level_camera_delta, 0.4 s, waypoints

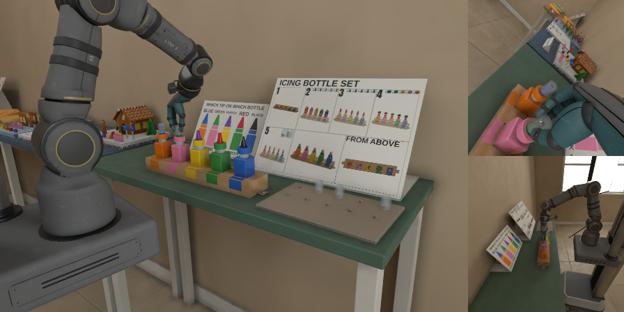R -171 189 976, 0 100 0, -63 0 78, 14, tips 12 26 104, 20 52 104, 5 53 105. Base. Camera 329, -1 28 96, 100 4 0

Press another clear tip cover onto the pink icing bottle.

R500507500500500500486t501513496i499495498m500493497 B500500500
